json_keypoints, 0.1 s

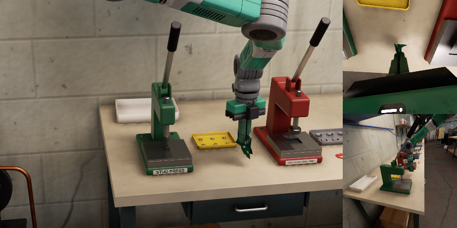R 404 288 82, 0 0 -100, 96 29 1, 3. Base. Camera -111 -1199 771, 18 91 -37, 98 -19 1
{"arm": {"points": [403.0, 287.4, 202.4, 392.5, 284.5, 82.4, 414.6, 291.3, 82.5]}, "base": [0.0, 0.0, 0.000]}

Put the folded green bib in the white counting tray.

{"arm": {"points": [403.6, 287.6, 212.4, 394.0, 285.0, 92.4, 413.1, 290.8, 92.4]}}
